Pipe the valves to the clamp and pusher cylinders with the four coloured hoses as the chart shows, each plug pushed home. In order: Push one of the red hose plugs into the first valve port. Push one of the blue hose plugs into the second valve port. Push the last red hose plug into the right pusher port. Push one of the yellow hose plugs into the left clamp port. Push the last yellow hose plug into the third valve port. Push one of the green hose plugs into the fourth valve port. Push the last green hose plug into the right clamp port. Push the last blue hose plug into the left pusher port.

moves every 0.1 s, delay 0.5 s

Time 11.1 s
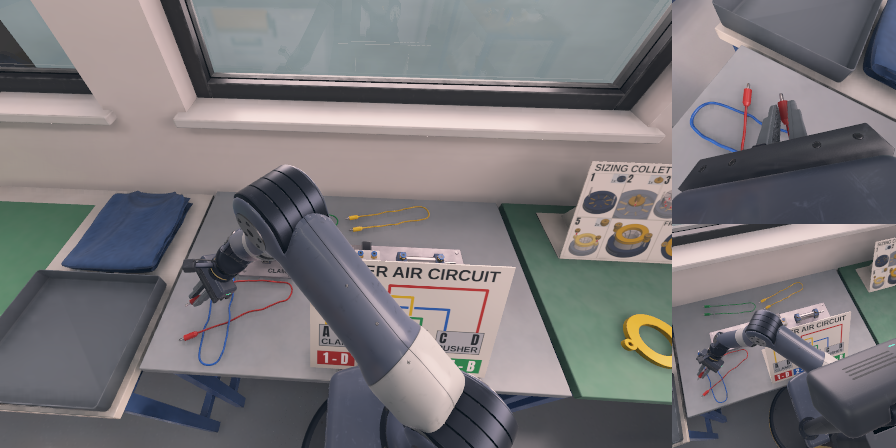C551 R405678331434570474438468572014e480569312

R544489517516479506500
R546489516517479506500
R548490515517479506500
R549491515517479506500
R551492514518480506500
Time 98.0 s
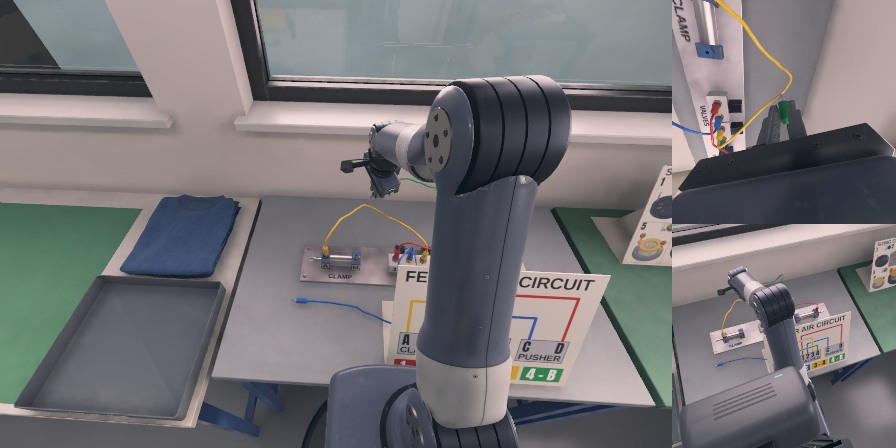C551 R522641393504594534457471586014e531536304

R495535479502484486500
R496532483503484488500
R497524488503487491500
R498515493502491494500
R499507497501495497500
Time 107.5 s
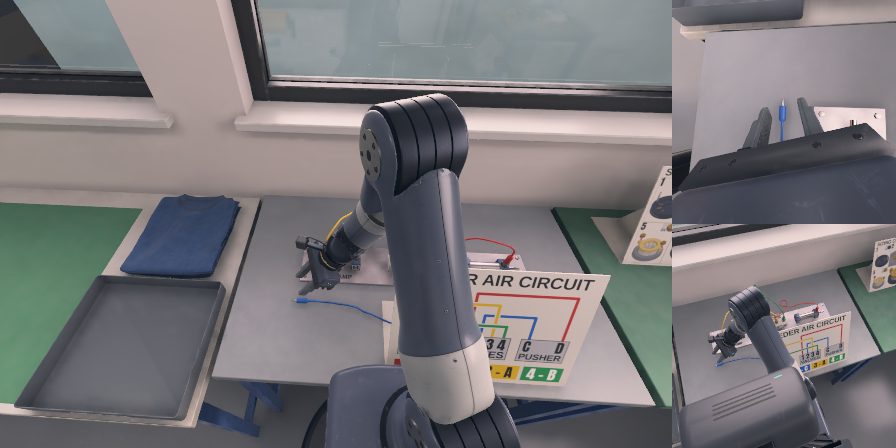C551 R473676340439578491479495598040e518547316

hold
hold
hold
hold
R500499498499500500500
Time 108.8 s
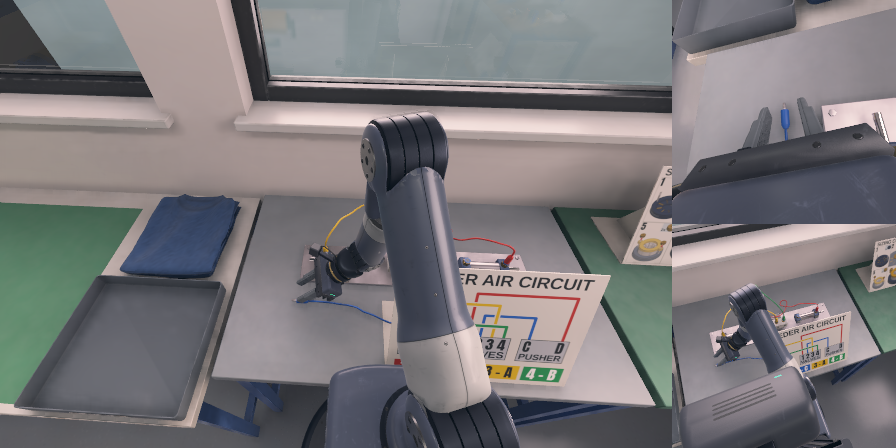C551 R472682339428568491488500599039e519559328

R498507499
R499503499
hold
hold
R501499500500500500477
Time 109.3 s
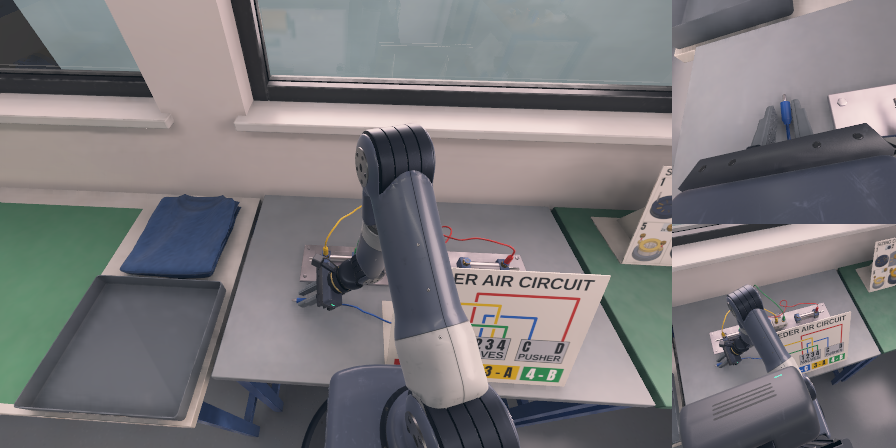C551 R472691337427568495493500600023e518565332

hold
hold
hold
R500500499
hold
hold
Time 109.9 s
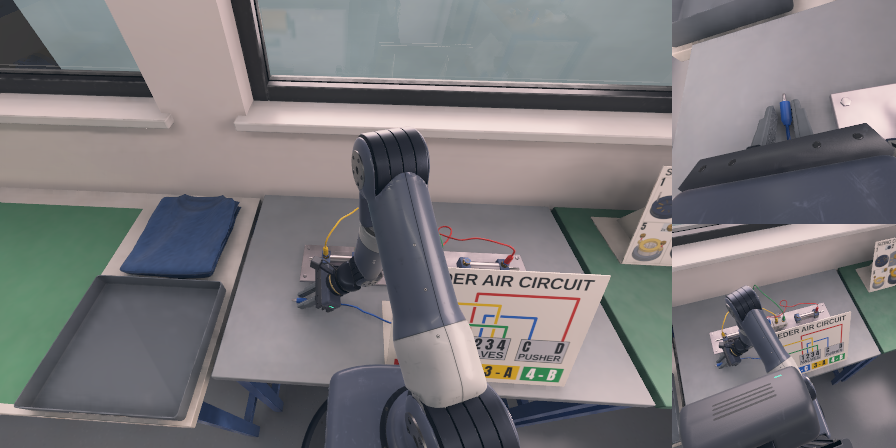C551 R472692337427568495493500600021e517567333

R499491502504495500500
R497481504508490500500
R497467507512484501500
R499457508516480501500
R503452508518479501500
R508451507518478502500
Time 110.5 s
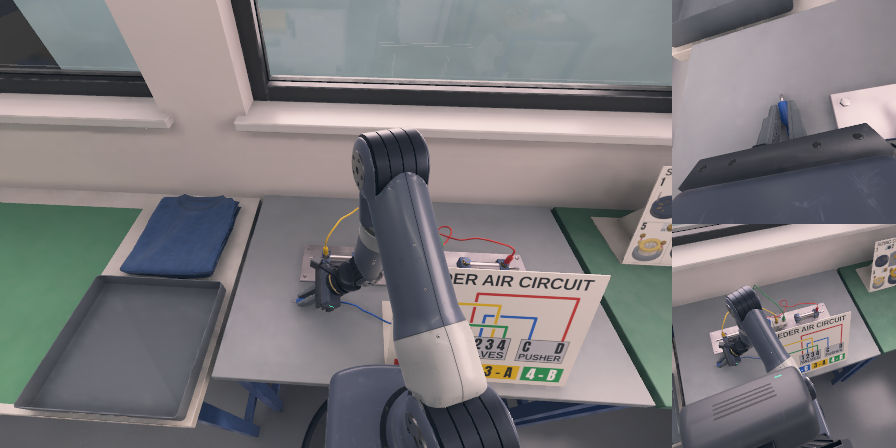C551 R471692337427568495492499600013e517567333

R516452506518478502500
R524455505518479502500
R533460505518480501500
R540465506518480500500
R545472507517481500500
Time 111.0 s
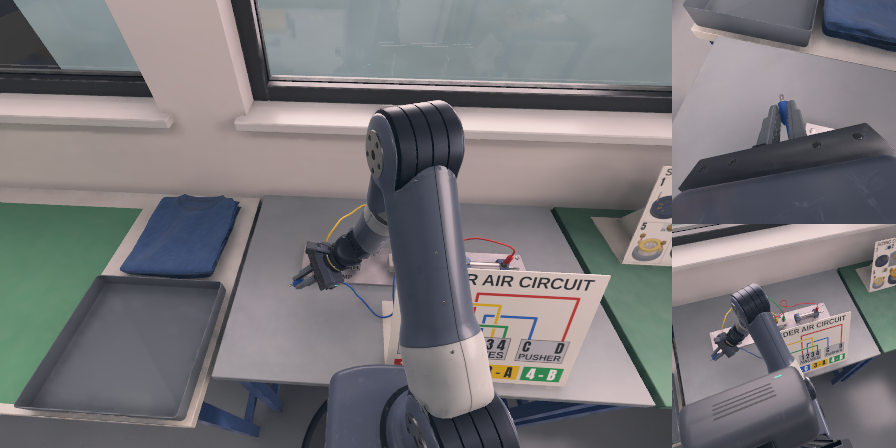C551 R471671341429569490460472587013e520552322

R549476507517482500500
R550481507516483499500
R552484507515483499500
R553487507515484499500
R553490507515485499500
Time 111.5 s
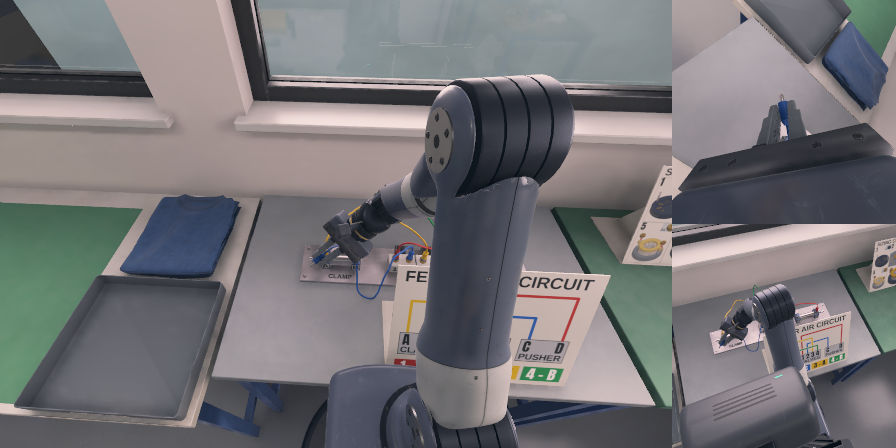C551 R488648345432572487433446551013e532537306

R554492506515485498500
R554495506514485498500
R555497506515485499500
R555500505515485499500
R554503505515484499500
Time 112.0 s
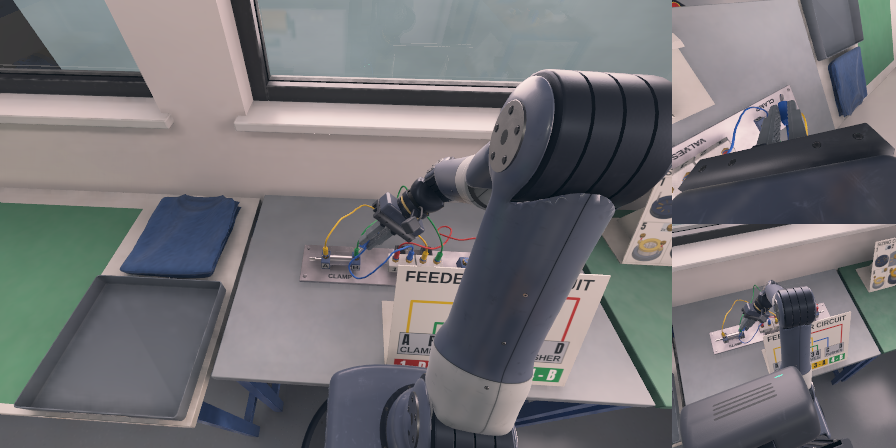C551 R516639350437577488422438509013e543533298

R554506507516484499500
R553511509518484499500
R552516510519483500500
R547522510520483500500
R544528511521483501500
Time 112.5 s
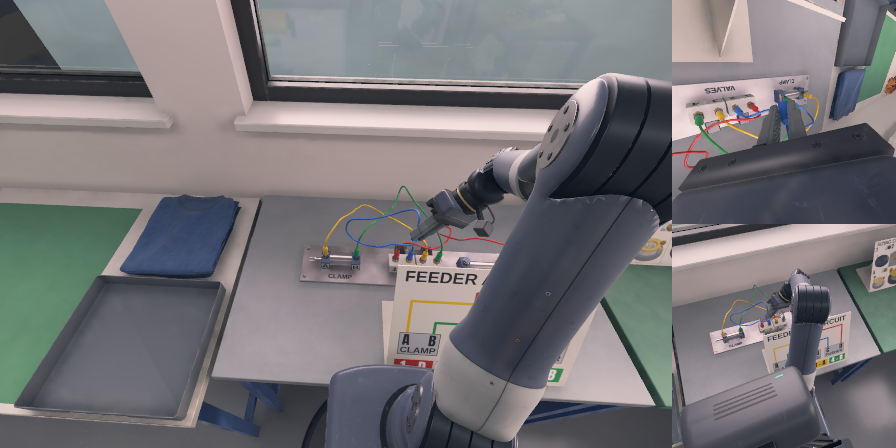C551 R547637353442581493424443469013e554534297

R540534511522483502500
R535538511523483502500
R528540509523484502500
R521539506522485502500
R514532503518487502500
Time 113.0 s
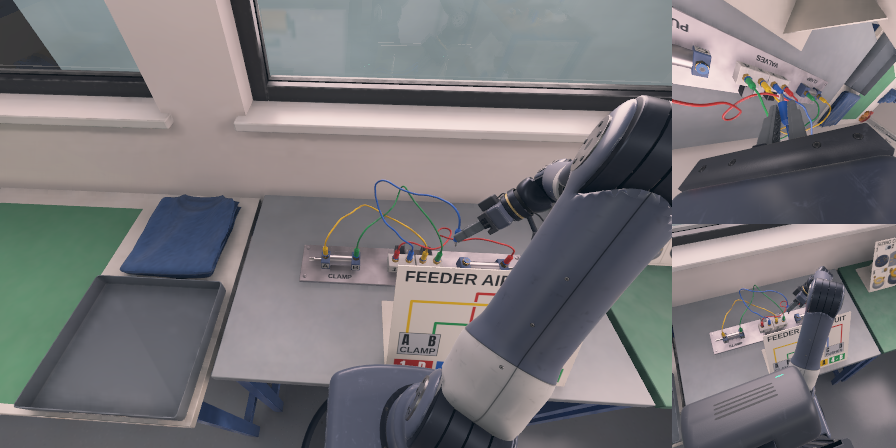C551 R575645358442582503441461430013e569541303

R507520501512491501500
R502510500506496500500
hold
hold
hold
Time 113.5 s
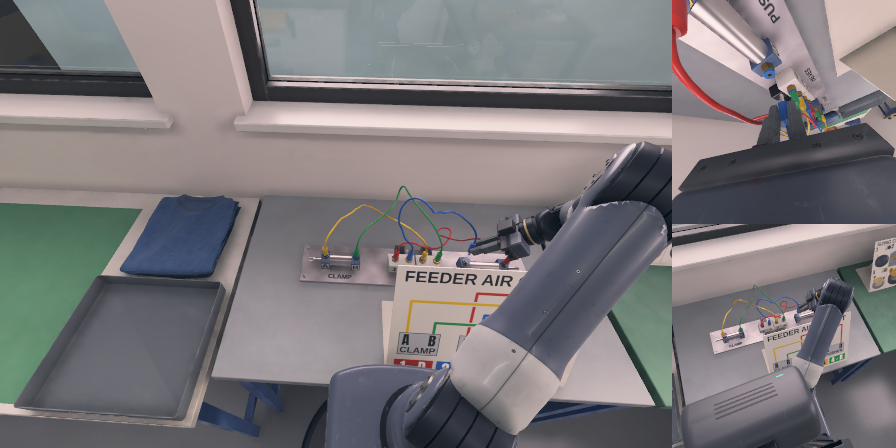C551 R591666363435575516469493405013e587559311

hold
hold
hold
R499499500
R498499500
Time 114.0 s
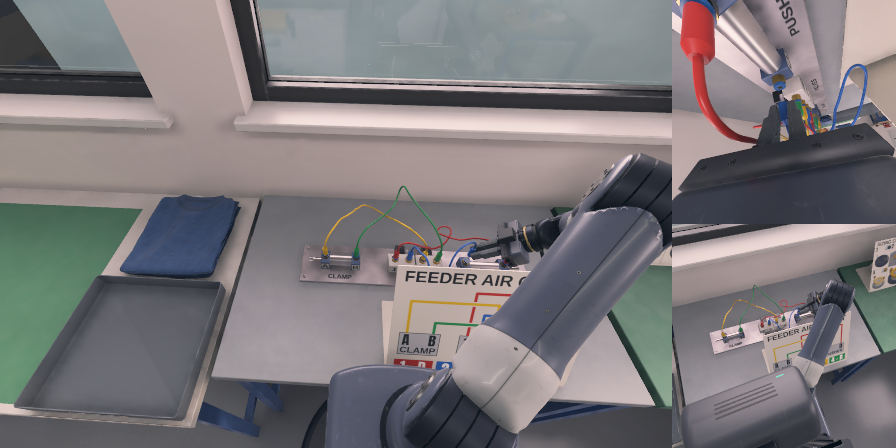C551 R592670363434573518474500403013e591564312

hold
hold
R500499499
hold
hold
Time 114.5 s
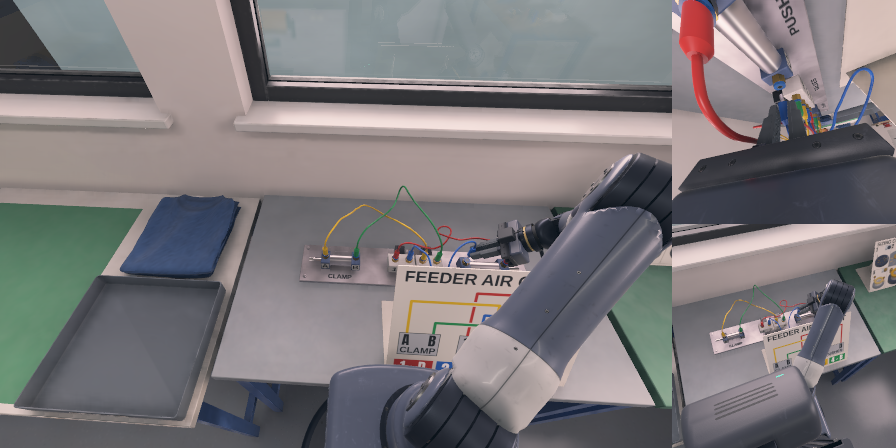C551 R592670363434573517474500403013e591564312

hold
hold
R501502499501500500500
R502504498
R501505498
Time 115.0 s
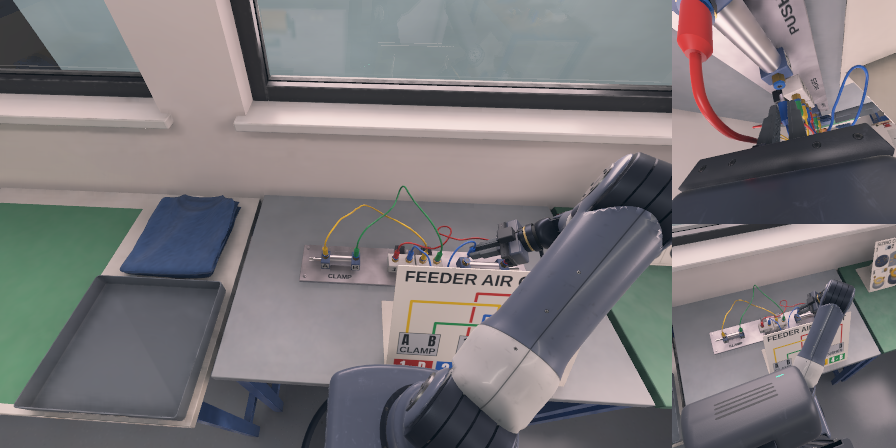C551 R592670363434573517474500403013e591564312

R500505499
R499506499
R499506499
hold
hold
hold
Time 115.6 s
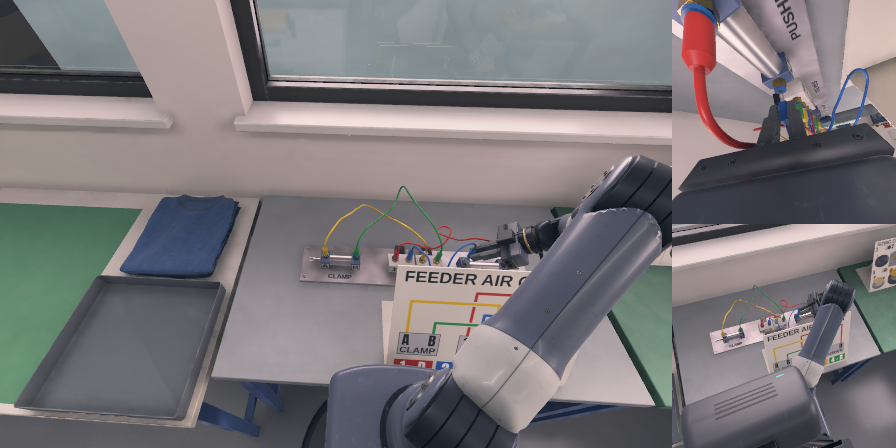C551 R592672363434573518474501403013e591565312

R499506500
R499511500
R499512500500500499500
R498511500
R498511500
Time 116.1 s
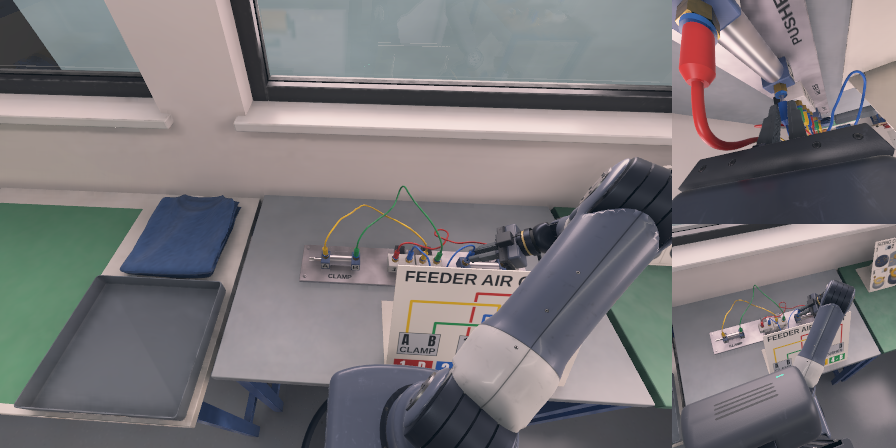C551 R592674363434573518475501403013e592566313

R499506500
R499502500
R500499500500500500500
R500498500
hold
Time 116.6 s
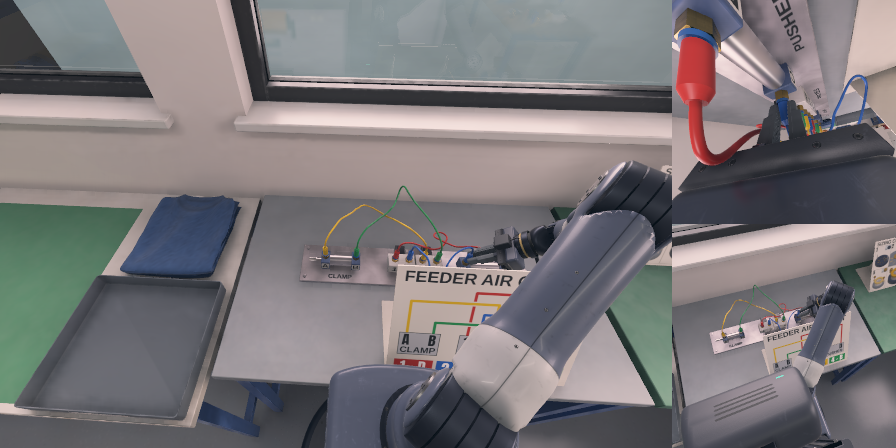C551 R592677363434573518475501403013e593568314

hold
R500499499
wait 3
R500499499500500500511
hold
hold
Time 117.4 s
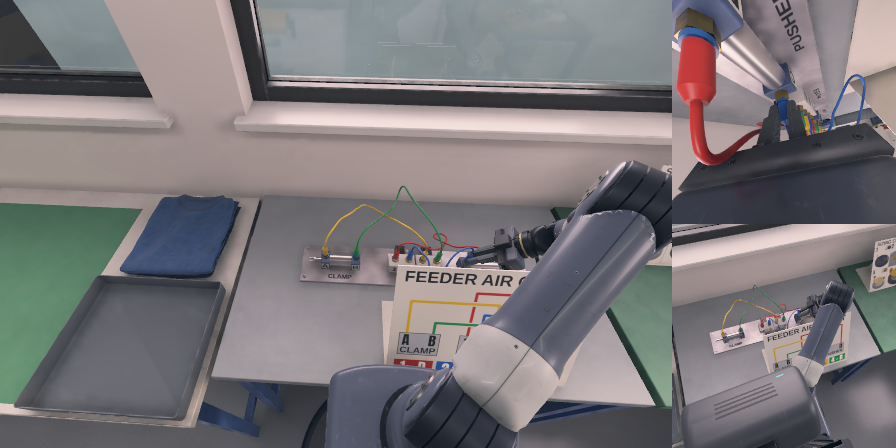C551 R592676363434573518475501403013e593568314

hold
R501497499
R506490498
R512480496
R517471494
R520464494
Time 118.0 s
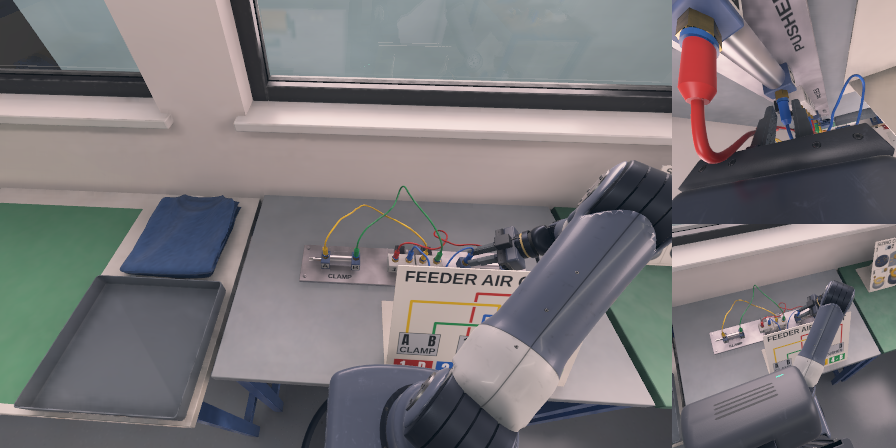C551 R592676363434573518475501403024e593568314

R521463493
R521462493500500500516
R520462494
R519466494
R514475495
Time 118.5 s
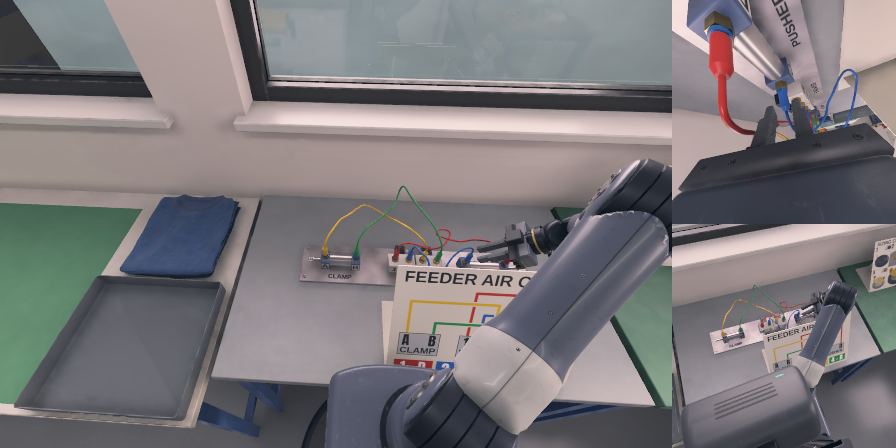C551 R597668361434573518475501403024e593564310

R508483497
R503491498
R500498499
hold
hold
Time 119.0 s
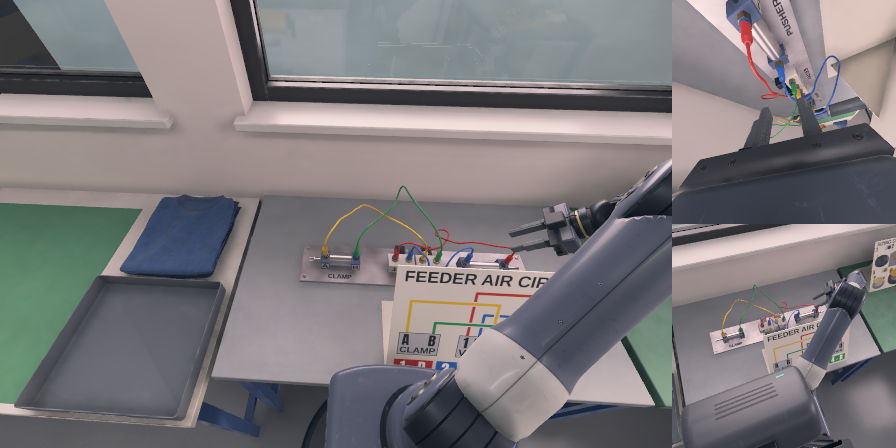C551 R609648358434573518475501403040e593558303

hold
hold
hold
hold
hold
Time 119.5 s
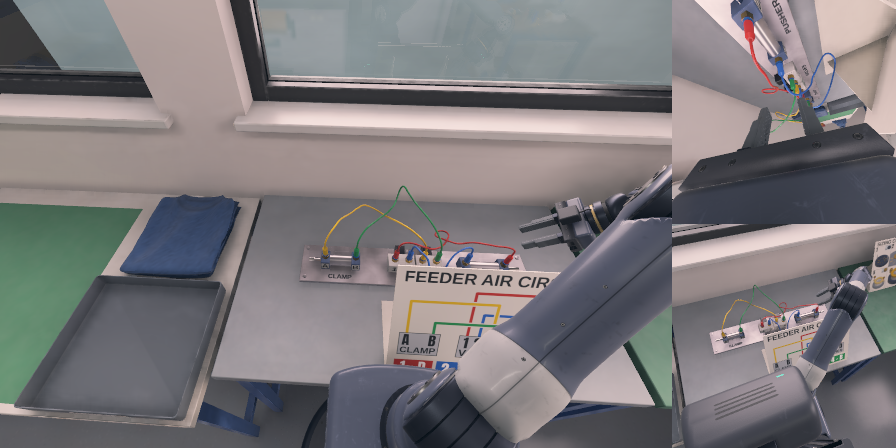C551 R611644357434573518475501403040e593557302

hold
hold
hold
hold
hold
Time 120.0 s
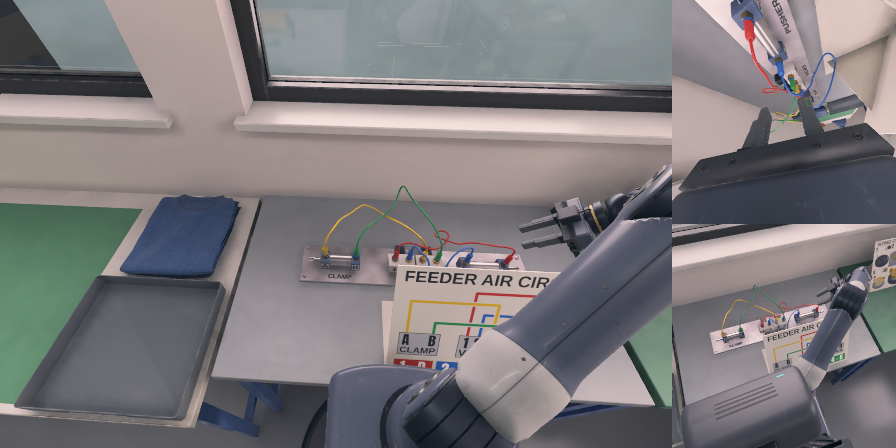C551 R611644358434573518475501403040e593557302

done
